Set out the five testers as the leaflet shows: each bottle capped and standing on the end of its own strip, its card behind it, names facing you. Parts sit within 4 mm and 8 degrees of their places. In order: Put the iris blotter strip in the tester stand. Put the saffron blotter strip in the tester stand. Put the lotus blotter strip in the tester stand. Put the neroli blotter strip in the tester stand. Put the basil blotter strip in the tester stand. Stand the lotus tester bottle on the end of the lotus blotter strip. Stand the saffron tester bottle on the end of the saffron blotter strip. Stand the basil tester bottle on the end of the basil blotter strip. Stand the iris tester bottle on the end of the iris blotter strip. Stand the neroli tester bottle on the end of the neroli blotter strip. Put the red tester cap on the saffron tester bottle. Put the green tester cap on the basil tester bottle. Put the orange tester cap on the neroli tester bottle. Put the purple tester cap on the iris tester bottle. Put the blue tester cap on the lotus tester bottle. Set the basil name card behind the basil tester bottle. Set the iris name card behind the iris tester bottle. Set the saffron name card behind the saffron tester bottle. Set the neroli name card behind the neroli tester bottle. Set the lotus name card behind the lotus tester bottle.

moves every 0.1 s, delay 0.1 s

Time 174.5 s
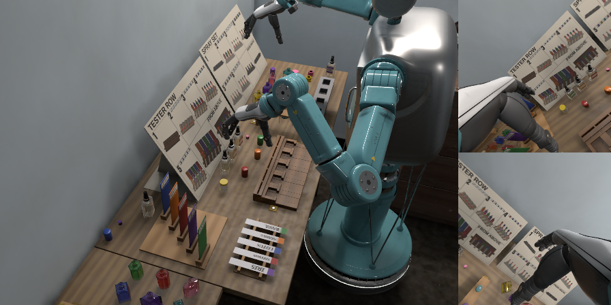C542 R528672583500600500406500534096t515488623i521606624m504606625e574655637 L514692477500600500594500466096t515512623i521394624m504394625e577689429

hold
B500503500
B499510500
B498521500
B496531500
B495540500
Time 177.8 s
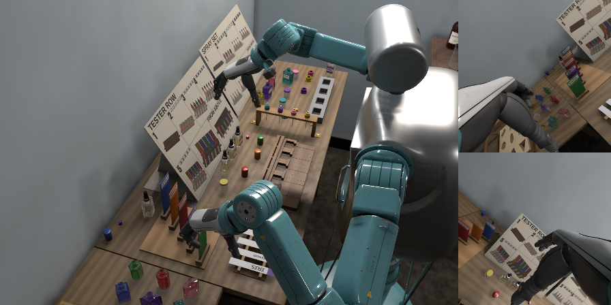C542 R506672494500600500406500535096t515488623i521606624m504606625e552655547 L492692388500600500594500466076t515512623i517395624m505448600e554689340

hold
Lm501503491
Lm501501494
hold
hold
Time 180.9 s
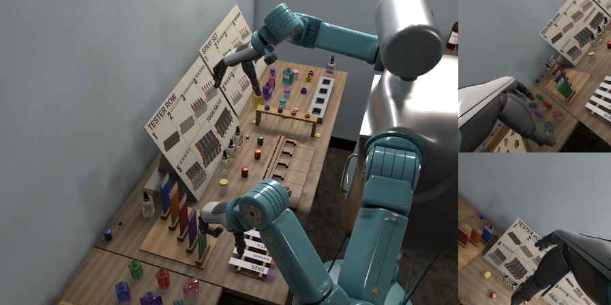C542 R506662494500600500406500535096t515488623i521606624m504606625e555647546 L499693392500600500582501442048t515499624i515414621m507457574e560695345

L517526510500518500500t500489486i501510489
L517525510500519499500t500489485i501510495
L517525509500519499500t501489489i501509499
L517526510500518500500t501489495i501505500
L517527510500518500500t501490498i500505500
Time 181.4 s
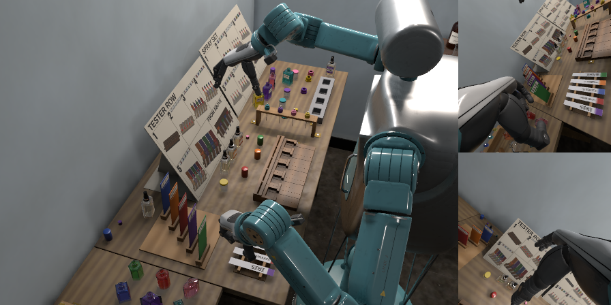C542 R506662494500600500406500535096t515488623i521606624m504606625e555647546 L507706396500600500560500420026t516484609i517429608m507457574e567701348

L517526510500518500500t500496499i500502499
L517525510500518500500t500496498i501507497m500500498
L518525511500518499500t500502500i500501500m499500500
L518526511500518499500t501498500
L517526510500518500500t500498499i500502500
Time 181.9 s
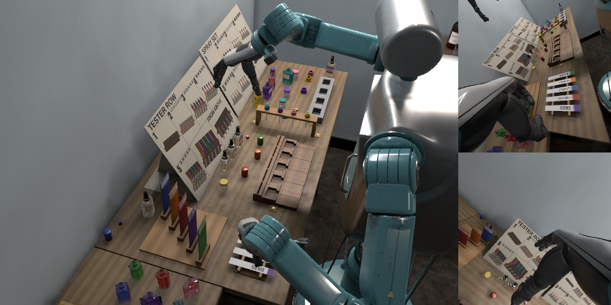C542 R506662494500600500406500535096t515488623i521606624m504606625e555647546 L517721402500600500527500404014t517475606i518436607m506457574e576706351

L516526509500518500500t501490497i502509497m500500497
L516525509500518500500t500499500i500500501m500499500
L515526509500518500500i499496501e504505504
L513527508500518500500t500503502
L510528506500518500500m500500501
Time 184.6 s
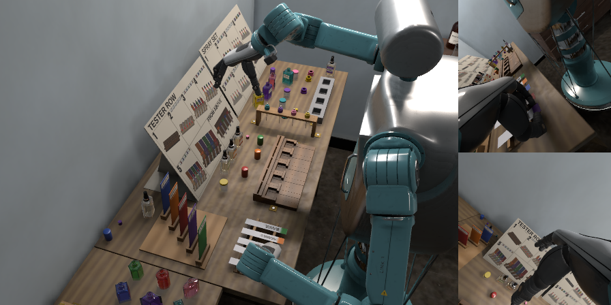C542 R506662494500600500406500535096t515488623i521606624m504606625e555647545 L528754410500600500469500405009t517470606i518435608m506456574e578710354

Lt500501500i500502500m500500499
Lt500499500i500501500m499500500
Lt500499500i500501500m500500499
Lt500499500i500501500m500500501
hold
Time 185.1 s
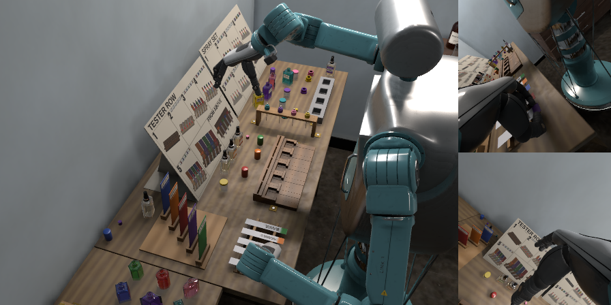C542 R506662494500600500406500535096t515488623i521606624m504606625e555647545 L528754410500600500469500405008t517469606i518437608m506456573e578710354

Li500502500m500500499
Li500501500m500500501
Lt500499500m500500499
Li500501500m500500501
Lm500500499
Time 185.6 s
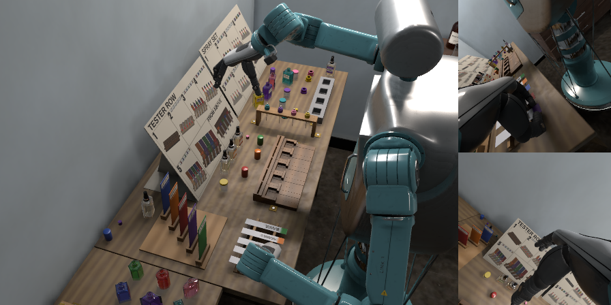C542 R506662494500600500406500535096t515488623i521606624m504606625e555647545 L528754410500600500469500405006t517469606i518438608m506457573e578710354

Lm500500498
Li500501499m500501500
Lm500501500
hold
Lm500501500
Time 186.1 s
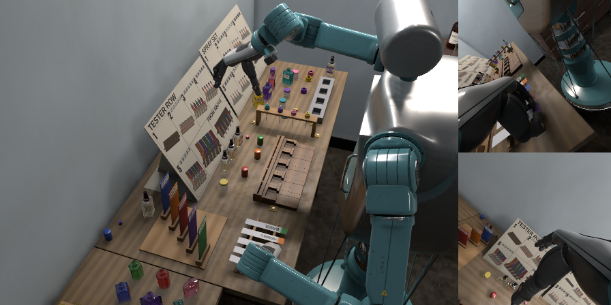C542 R506662494500600500406500535096t515488623i521606624m504606625e555647545 L528754410500600500469500405005t517468606i518439607m507457573e578710354

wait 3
Lm500500501
hold
hold
L501483502
L502467507e493497498
L509467522e491502504
L517477537e490509512
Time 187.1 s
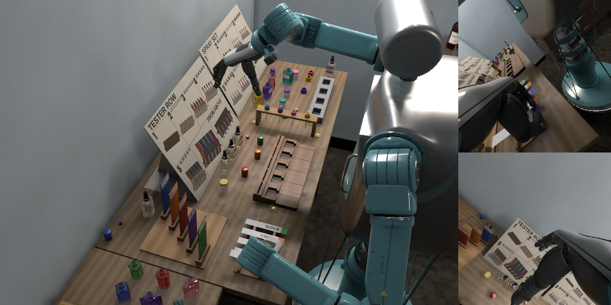C542 R506662494500600500406500535096t515488623i521606624m504606625e555647545 L529746412500600500469500405005t517468606i518439607m507458574e576710354

L521487548e490514519
L522494552e490518525
L523497551e492519530
L524498550e493519533
L524498550e494519537
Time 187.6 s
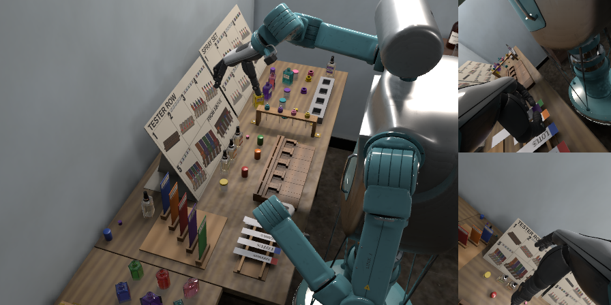C542 R506662494500600500406500535096t515488623i521606624m504606625e555647545 L540741437500600499469500405005t517468606i518439607m507458574e571719368

L524498551e496518541
L524497551e497516544
L523497551e499514546
L523497551e500512547
L523498551e494506542
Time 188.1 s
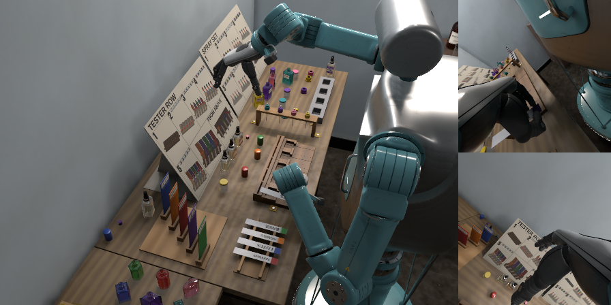C542 R506662494500600500406500535096t515488623i521606624m504606625e555647545 L552740465500600500469500405005t517468606i518439607m507458574e569727392

L522503549e484500531
L519511544e478496521
L512521528e483496506
L505527512e496498494
L501520502
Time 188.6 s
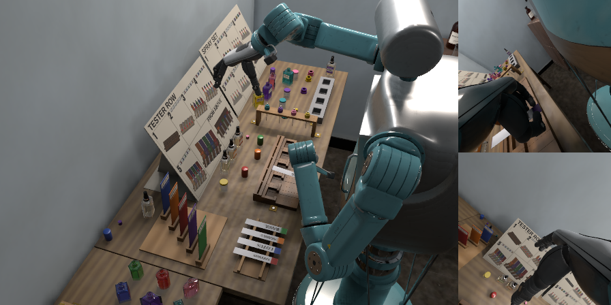C542 R506663494500600500406500535096t515488623i521606624m504606625e555647545 L561745486500600499469499405005t517468606i518439607m507458574e562727401

L501508500
hold
hold
hold
L500501499
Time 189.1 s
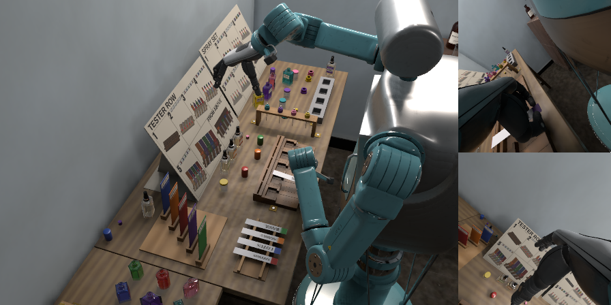C542 R506662494500600500406500535096t515488623i521606624m504606625e555647546 L561749486500600500469500405005t517468606i518439607m507458574e563727400

hold
hold
hold
L499503500498501494500
L498506499497501488500
L498508500497500489500
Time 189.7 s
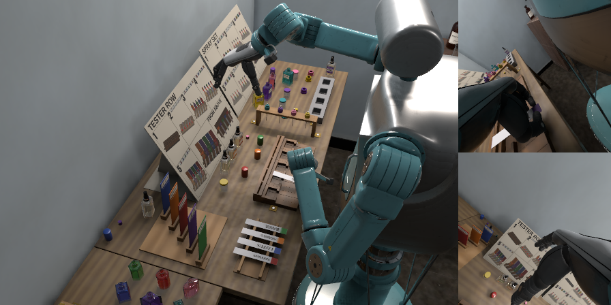C542 R506662494500600500406500535096t515488623i521606624m504606625e555647546 L562750486503600499468500405005t517468606i518439607m507458574e562727400

L500509500498500493500
L500510500m500501500
L500510500
L500507500
Lm500500501
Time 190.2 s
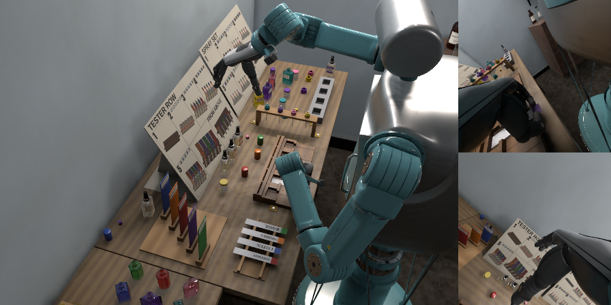C542 R506662494500600500406500535096t515488623i521606624m504606625e555647546 L561754486515599496468501405004t517468606i518439607m507459574e562726400

hold
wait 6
Lt500501500i500499500
Lt500502500i500498500
Lt500503500i500497500
Lt500503500i500497500
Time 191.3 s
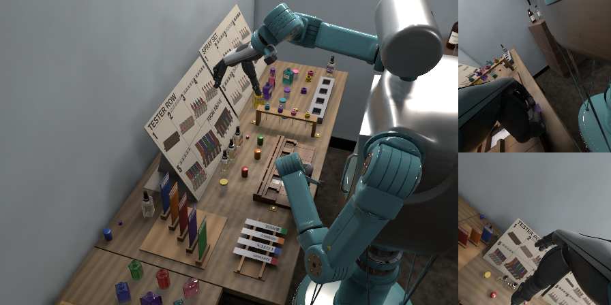C542 R506662494500600500406500535096t515488623i521606624m504606625e555647546 L561755486515599496468501405006t517470606i518438607m507459575e562727400

Li500497500m500499500
Li499498500m500498500
hold
L501500500
hold
hold
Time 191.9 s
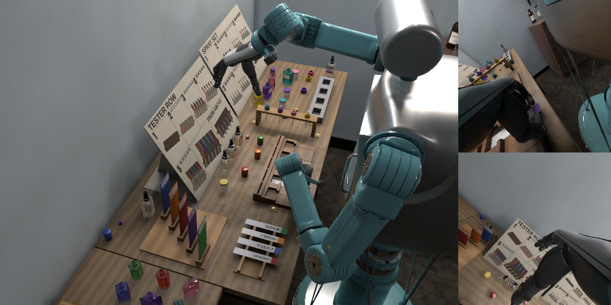C542 R506662494500600500406500535096t515488623i521606624m504606625e555647546 L562755486515599496468501405011t517472606i517434607m507457575e562727400

L500501500
hold
L500492499
L500477499
L496468493500500501500
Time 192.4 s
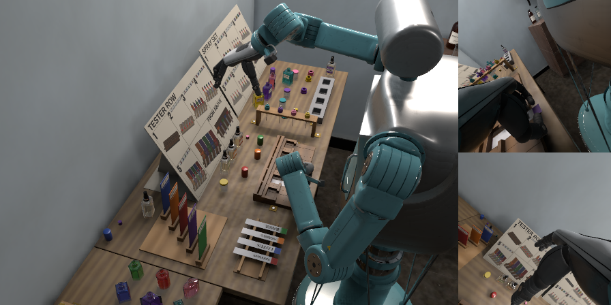C542 R506662494500600500406500535096t515488623i521606624m504606625e555647546 L562753486515599496468501405011t517472606i517434607m507457575e562726400

L490466482500500502500
L483474468501500502500
L479487458501500502500e495493464
L478496453500500502500e499491457
L480498453500500502500e500488455
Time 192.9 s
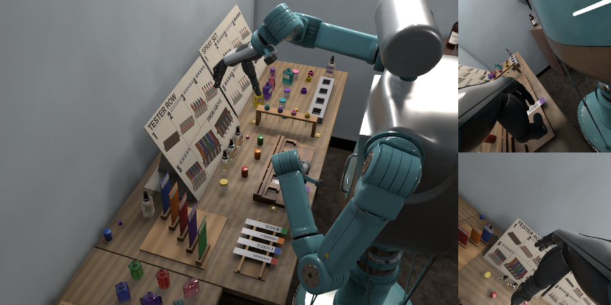C542 R506662494500600500406500535096t515488623i521606624m504606625e555647546 L554740471511599498468502405011t517472606i517434607m507457575e557724392

L480498453500500502500e501484453
L479498452500500502500e503480452
L478499451500500503500e505476452
L477500451500500503500e507473454
L477500451500500502500e509470457
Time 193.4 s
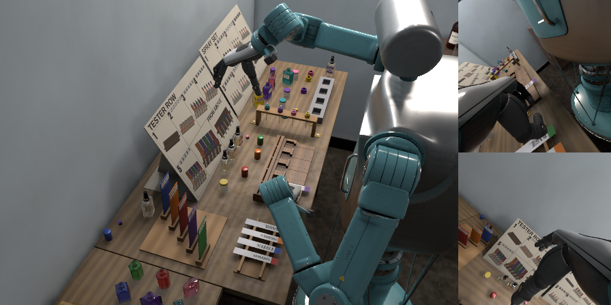C542 R506662494500600500406500535096t515488623i521606624m504606625e555647546 L542739443506600499468501405011t517472606i517434607m507457575e560711361

L477499451500500502500e511469461
L479505453500500503500e514472467
L481514457500500503500e517478475
L486522468500500502500
L493528482500500502500
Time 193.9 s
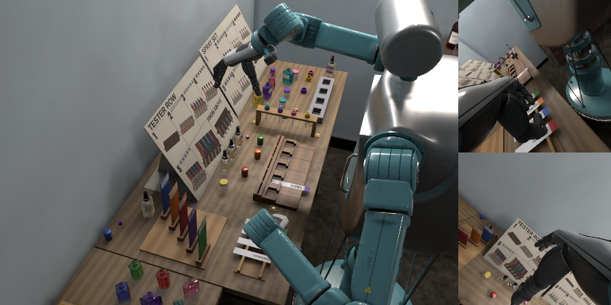C542 R506662494500600500406500535096t515488623i521606624m504606625e555647546 L532742421502600500468501405011t517472606i517434607m507457575e566700347

L498524494
L500512499
hold
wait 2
L500500501
hold
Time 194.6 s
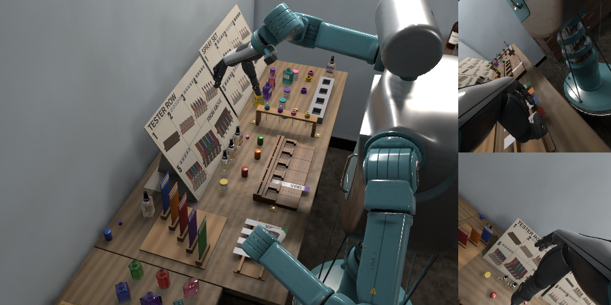C542 R506662494500600500406500535096t515488623i521606624m504606625e555647546 L531750418500600500468500405011t517472606i517434607m507457575e570700347

hold
hold
L499505500
L499511500
L499512500
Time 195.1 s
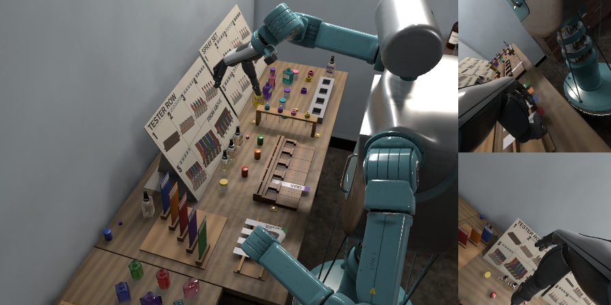C542 R506662494500600500406500535096t515488623i521606624m504606625e555647546 L531752418500600500468500405011t517472606i517434607m507457575e570701347

L499509500
L500505500
L500502500
hold
hold
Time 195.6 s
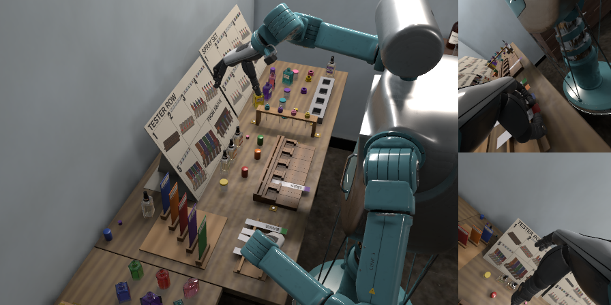C542 R506662494500600500406500535096t515488623i521606624m504606625e555647546 L531755418500600500468500405011t517472606i517434607m507457575e570702348

hold
Lt500497500i500502500
Lt500499500i500501500m500499498
Lt500498500i500501500m500499500
Lt500500499
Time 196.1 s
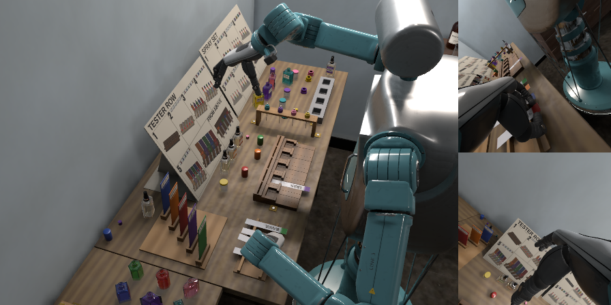C542 R506662494500600500406500535096t515488623i521606624m504606625e555647546 L531755418500600500468500405010t517470606i518435607m507456574e570702348

Li500501500m500500499
Lt500499500m499500500
Lt500500501m500500499
Li500501500m500500498
Li500500501m500500501
Lt500499500i500501500m499500500
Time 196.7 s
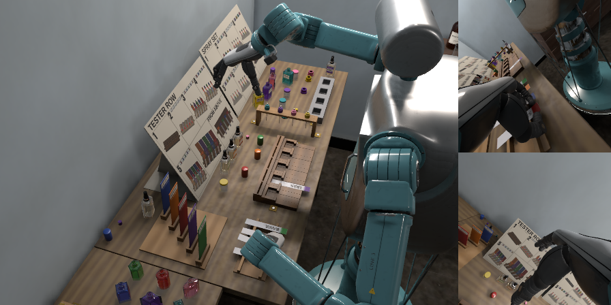C542 R506662494500600500406500535096t515488623i521606624m504606625e555647546 L531755418500600500468500405009t517470606i518436607m506456573e570702348

Lt500498500i500502500m500500502
Lm501500500
Lt500499499m500500499
Lt500499499m500500498
Lm500500497
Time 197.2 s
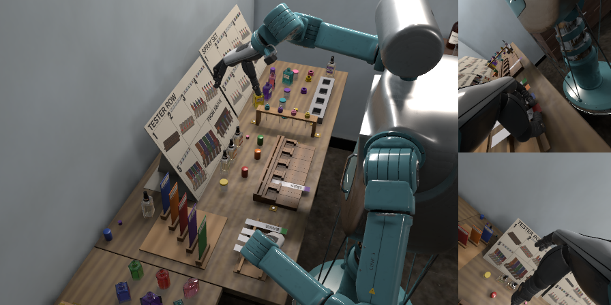C542 R506662494500600500406500535096t515488623i521606624m504606625e555647546 L531755418500600500468500405006t517468606i518438608m506457573e570702348

Li500501500m500500502
Lm500500501
Lm500501500
Lm500501500
Lm500501500
hold
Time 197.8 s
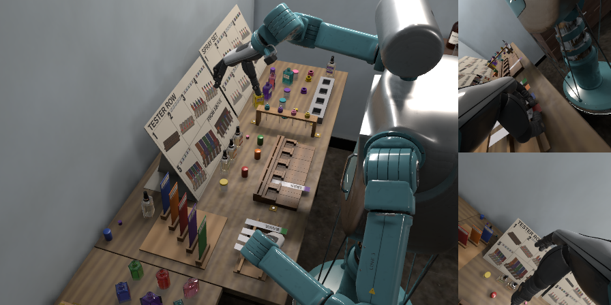C542 R506662494500600500406500535096t515488623i521606624m504606625e555647546 L531755418500600500468500405005t517468606i518438608m507458573e570702348

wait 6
L501483502
L503467508
L509467522
L516478537e487516516
L519488547e487527528
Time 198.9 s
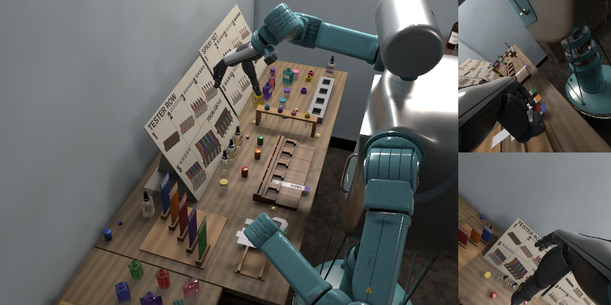C542 R506662494500600500406500535096t515488623i521606624m504606625e555647546 L534743427500600500468500405005t517468606i518439608m507458573e566703350

L520494551e487531537
L520497553e488530542
L521499553e491529546
L521498552e494526548
L521498551e496523550
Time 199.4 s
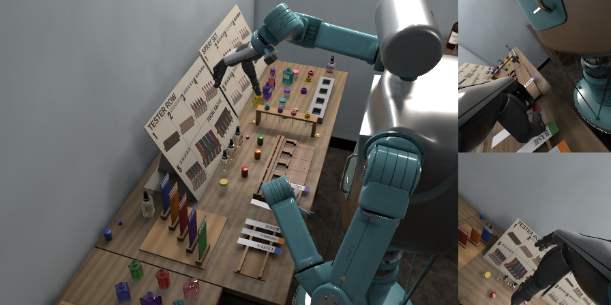C542 R506662494500600500406500535096t515488623i521606624m504606625e555647545 L544741452500600500468500405005t517468606i518439608m507458573e560715367

L522498551
L522498552
L521497552
L521497552
L522498552e493500546
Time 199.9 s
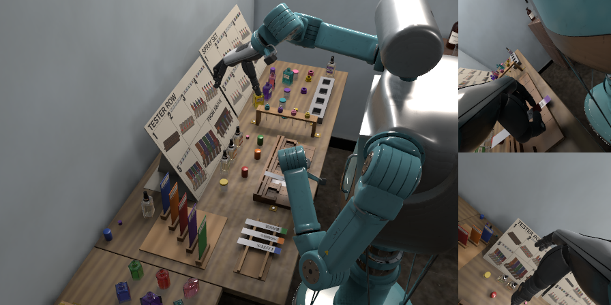C542 R506662494500600500406500535096t515488623i521606624m504606625e555647545 L555740480500600499468500405005t517468606i518439608m507458573e558725395

L524499552e485494542
L523500551e491493543
L523499551
L524498551e503491545
L523500550e492484542
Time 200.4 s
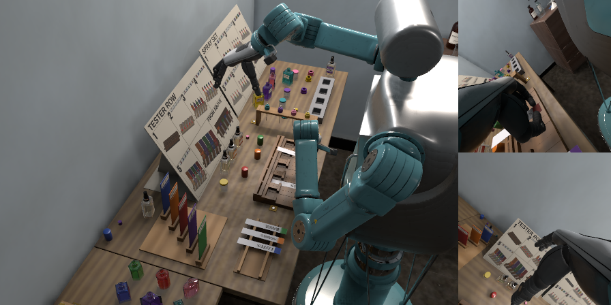C542 R506662494500600500406500535096t515488623i521606624m504606625e555647545 L567740508500600499468499405005t517468606i518439608m507458573e555723420

L520505548e485478538
L517512544e485477534
L511521529e486483520
L504527513e487490506
L500520503e489494499
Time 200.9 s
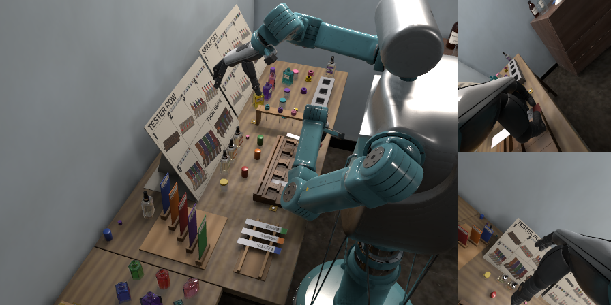C542 R506662494500600500406500535096t515488623i521606624m504606625e555647545 L576747529500600499468499405005t517468606i518439608m507458573e548712439

Le492495498
hold
Le494496500
hold
hold
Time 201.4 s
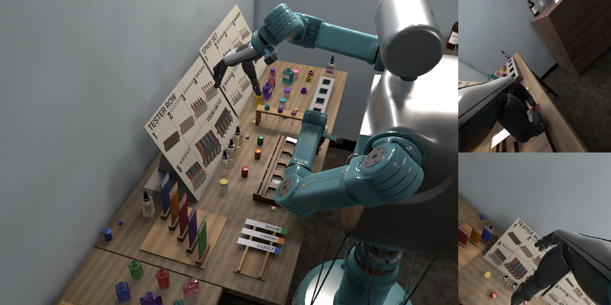C542 R506663494500600500406500535096t515488623i521606624m504606625e555647546 L576749529500600500468500405005t517468606i518439608m507458573e544710439

hold
L500502499501500493500e493498496
L499505499502501487500e488496492
L498507499502501488500e489497492
L499508499501500491500e494498495
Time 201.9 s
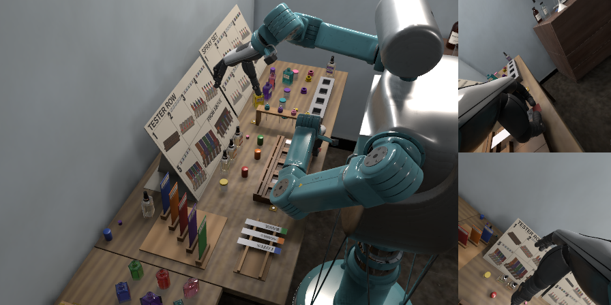C542 R506662494500600500406500535096t515488623i521606624m504606625e555647546 L576751529512599502468505405005t517468606i518439608m507458573e542709437

L500510500e496498497
L500510500e497498500
L500507500
L500503500
hold
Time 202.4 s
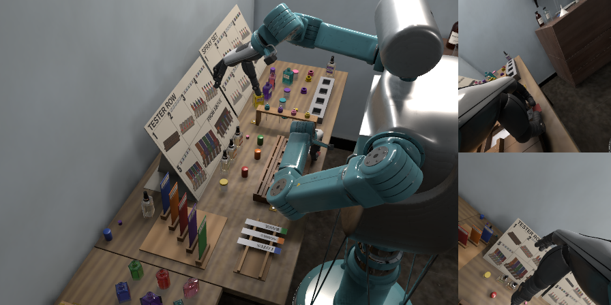C542 R506662494500600500406500535096t515488623i521606624m504606625e555647546 L576755528517598502469508405005t517468606i518439608m507458573e540708436

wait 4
Lt500505502i499495500m500499501
Lt500506502i499494500
Lt500504501i499494500
Lt500501499i500499500m500499501
Lt500499499
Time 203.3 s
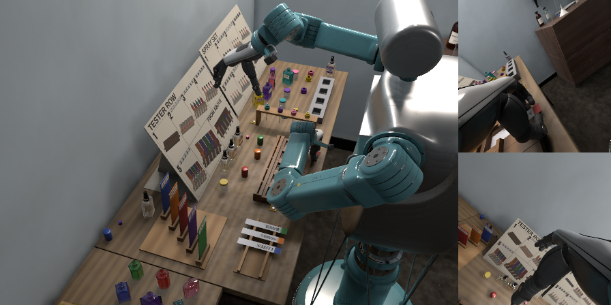C542 R506662494500600500406500535096t515488623i521606624m504606625e555647545 L576755528517598502469508405013t517473607i517433608m507457574e540708436

hold
hold
L500501500
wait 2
L500492500e493493501
L500477500e485484504
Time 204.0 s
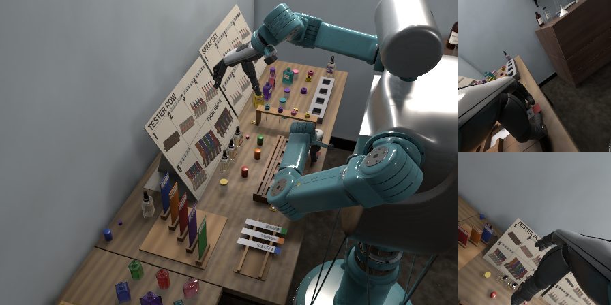C542 R506662494500600500406500535096t515488623i521606624m504606625e555647545 L576755528517598502469508405012t517472606i517434608m507456574e540708436

L496468492500501501500e480483498
L491468479500501502500e478488485
L485476465500500502500e477493471
L482488454499500502500
L480497450499500502500
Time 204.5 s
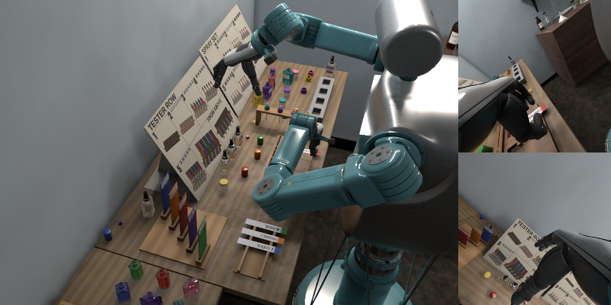C542 R506662494500600500406500535096t515488623i521606624m504606625e555647546 L572741518514599503468507406012t517472606i517434608m507456574e530702431

L478500450e488502449
L478500451499500502500
L479500451
L478500451499500502500
L478500451499500502500
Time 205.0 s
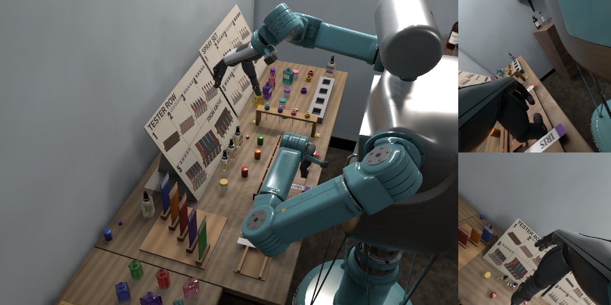C542 R506662494500600500406500535096t515488623i521606624m504606625e555647546 L561740492511599502468506405012t517472606i517434608m507456574e523701404

L479500451499500502500
L479500451499500502500
L479499450499500502500
L479499450499500502500
L479499450
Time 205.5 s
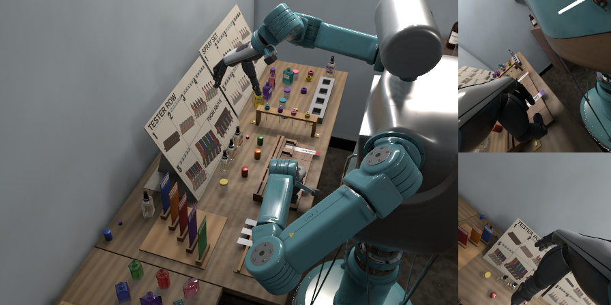C542 R506662494500600500406500535096t515488623i521606624m504606625e555647546 L548740462506600502468504405012t517472606i517434608m507456574e526688369

L479499451499500502500
L480499452499500502500
L479500452499500502500
L479505454499500502500
L480514456499500502500
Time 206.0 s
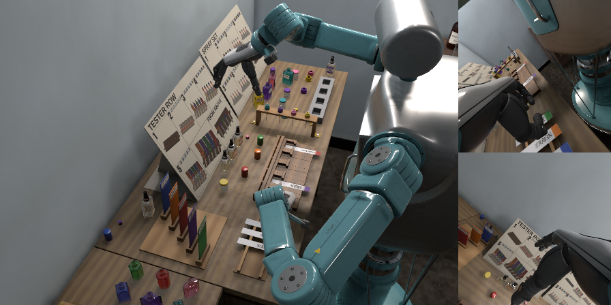C542 R506662494500600500406500535096t515488623i521606624m504606625e555647546 L537740437503600501468502405012t517472606i517434608m507456574e538673347

L485522466499500502500
L492527481
L498523494
hold
L500502500500500501500
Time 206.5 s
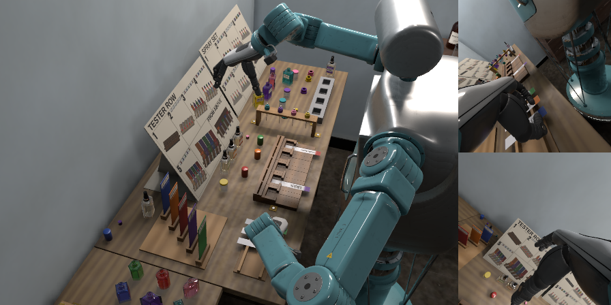C542 R506662494500600500406500535096t515488623i521606624m504606625e555647546 L533750427501600500468500405012t517472606i517434608m507456574e542672344

hold
hold
hold
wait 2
L501505499500499500500
L502510499500498500500
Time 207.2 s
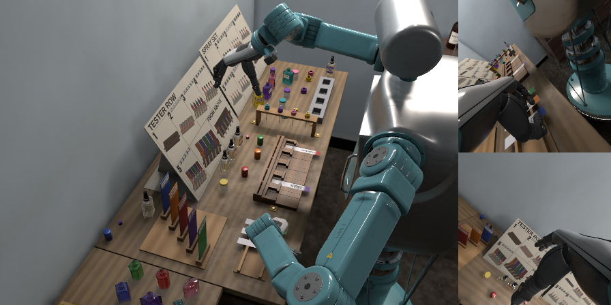C542 R506662494500600500406500535096t515488623i521606624m504606625e555647545 L533750427500600500468500405012t517472606i517434608m507456574e542672344

L501511499
L500509500
hold
L500502500
hold
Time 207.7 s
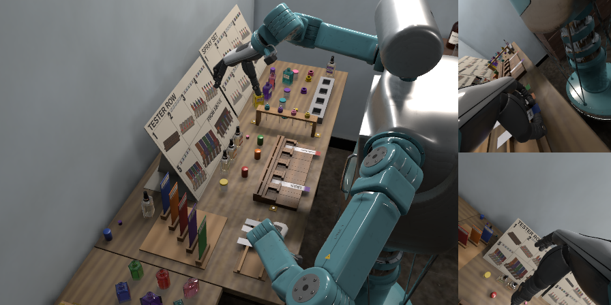C542 R506662494500600500406500535096t515488623i521606624m504606625e555647545 L534755427500600500470500405012t517472606i517434608m507456574e542673345

hold
Lt500498500i500503500
Lt500499500i500501500
Li500501499m500500498
Lt500497500i500503500m499500500
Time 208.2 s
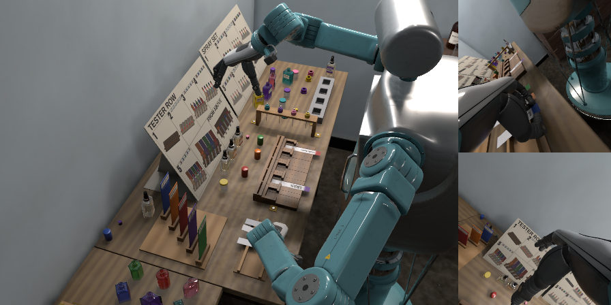C542 R506662494500600500406500535096t515488623i521606624m504606625e555647545 L534755427500600500470500405010t517471606i517435608m507456574e542673345

Lt500500499i500502500m500500499
Lm500500499
Lt500499500m500500501
Lt500499500i500501499m499500500
Lt500499501i500501500m500500501
